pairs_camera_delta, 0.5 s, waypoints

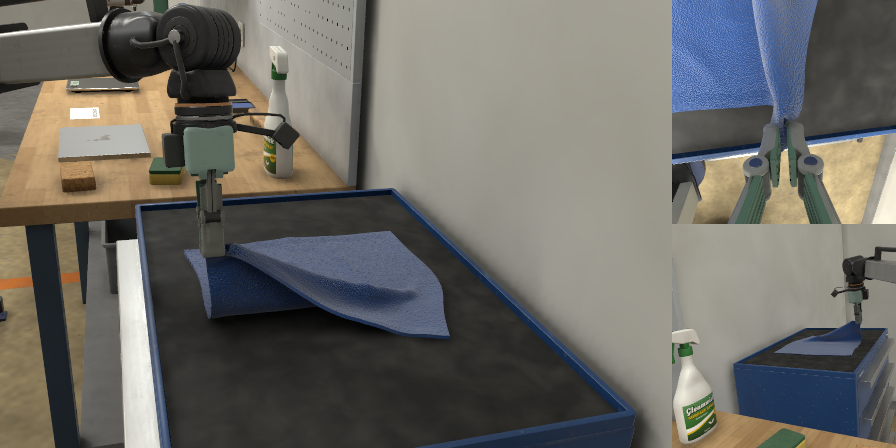R -143 21 822, 2 98 20, 31 18 -93, 5. Camera 1403, 4 -92 -38

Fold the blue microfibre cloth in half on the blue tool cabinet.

position x=-28 y=-54 z=+68 rotation rx=-9.8 ry=+1.0 rz=-3.1 grip=-5
